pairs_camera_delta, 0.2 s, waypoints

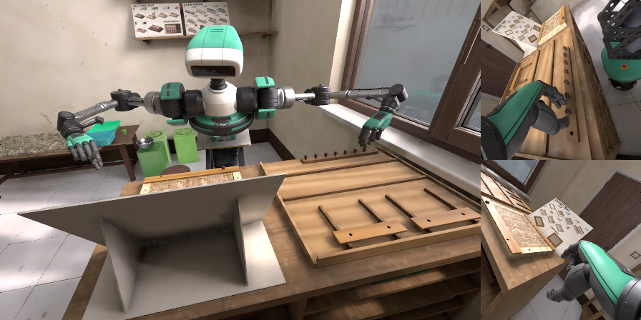R -494 18 749, 39 91 13, 61 -15 -78, 50, tips 15 2 124, 15 91 125, 6 44 74, -9 40 66, -21 40 59. L 539 -73 919, 4 87 49, 86 -28 43, 24, tips 15 -27 124, 24 -67 126, 7 -67 125, -10 -40 66, -21 -39 60. Base. Camera 476, -4 -87 -49

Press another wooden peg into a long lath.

R: grip=-1 thumb thumb_x=+0 thumb_y=+0 thumb_z=+0 index index_x=+0 index_y=+0 index_z=+0 middle middle_x=+0 middle_y=+0 middle_z=+0 ring ring_x=+0 ring_y=+0 ring_z=+0 little little_x=+0 little_y=+0 little_z=+0 | L: position x=+0 y=+10 z=+6 grip=+1 thumb thumb_x=-1 thumb_y=+0 thumb_z=+0 index index_x=+0 index_y=-1 index_z=+0 ring ring_x=+0 ring_y=+0 ring_z=+0 little little_x=+0 little_y=+0 little_z=+0 | base forward=+0 left=+0 turn_left=+0.0
